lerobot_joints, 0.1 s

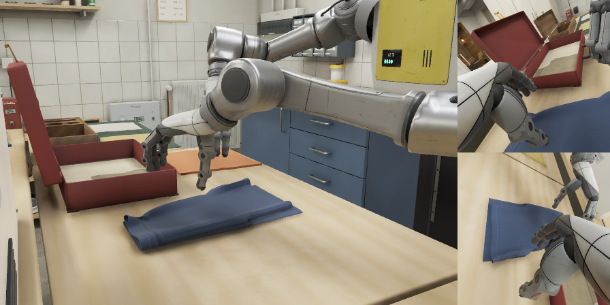R joints 47 54 -52 131 61 -73 16, 528 -127 112, -2 -15 -99, 47 87 -14, 79, tips 11 4 134, 25 99 135, 7 99 135, -11 99 131. L joints 47 40 -51 104 58 -45 16, 674 32 102, 6 -31 -95, -63 72 -28, 79, tips 11 -3 134, 25 -98 135, 6 -98 136, -12 -99 131. Torso joints 713. Base. Camera 867 747 311, -36 -90 -23, -93 37 -1
{"right_j1.pos": 46.6, "right_j2.pos": 54.0, "right_j3.pos": -52.1, "right_j4.pos": 130.8, "right_j5.pos": 60.6, "right_j6.pos": -72.8, "right_j7.pos": 16.2, "right_grip.pos": 76, "right_thumb_x.pos": 10.9, "right_thumb_y.pos": 3.7, "right_thumb_z.pos": 134.1, "right_index_x.pos": 24.9, "right_index_y.pos": 98.7, "right_index_z.pos": 135.5, "right_middle_x.pos": 6.8, "right_middle_y.pos": 98.6, "right_middle_z.pos": 135.3, "right_ring_x.pos": -11.3, "right_ring_y.pos": 99.3, "right_ring_z.pos": 131.4, "left_j1.pos": 47.2, "left_j2.pos": 40.5, "left_j3.pos": -50.7, "left_j4.pos": 104.4, "left_j5.pos": 57.8, "left_j6.pos": -45.2, "left_j7.pos": 16.4, "left_grip.pos": 76, "left_thumb_x.pos": 10.8, "left_thumb_y.pos": -3.1, "left_thumb_z.pos": 134.2, "left_index_x.pos": 25.0, "left_index_y.pos": -98.4, "left_index_z.pos": 135.3, "left_middle_x.pos": 6.4, "left_middle_y.pos": -98.1, "left_middle_z.pos": 135.5, "left_ring_x.pos": -11.8, "left_ring_y.pos": -99.3, "left_ring_z.pos": 131.5, "t1.pos": 712.6, "forward.pos": 0.0, "left.pos": 0.0, "turn_left.pos": 0.0}

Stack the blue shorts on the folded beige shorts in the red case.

{"right_j1.pos": 45.0, "right_j2.pos": 52.6, "right_j3.pos": -51.3, "right_j4.pos": 130.3, "right_j5.pos": 56.6, "right_j6.pos": -72.1, "right_j7.pos": 21.5, "right_grip.pos": 76, "right_thumb_x.pos": 11.0, "right_thumb_y.pos": 4.0, "right_thumb_z.pos": 134.2, "right_index_x.pos": 24.8, "right_index_y.pos": 98.2, "right_index_z.pos": 135.5, "right_middle_x.pos": 6.7, "right_middle_y.pos": 97.9, "right_middle_z.pos": 135.3, "right_ring_x.pos": -11.3, "right_ring_y.pos": 98.9, "right_ring_z.pos": 131.4, "left_j1.pos": 44.5, "left_j2.pos": 40.7, "left_j3.pos": -49.6, "left_j4.pos": 108.7, "left_j5.pos": 50.0, "left_j6.pos": -49.2, "left_j7.pos": 25.3, "left_grip.pos": 76, "left_thumb_x.pos": 11.0, "left_thumb_y.pos": -3.7, "left_thumb_z.pos": 134.2, "left_index_x.pos": 25.0, "left_index_y.pos": -98.0, "left_index_z.pos": 135.2, "left_middle_x.pos": 6.3, "left_middle_y.pos": -98.0, "left_middle_z.pos": 135.6, "left_ring_x.pos": -11.7, "left_ring_y.pos": -98.7, "left_ring_z.pos": 131.4, "t1.pos": 712.6, "forward.pos": 0.0, "left.pos": 0.0, "turn_left.pos": 0.0}
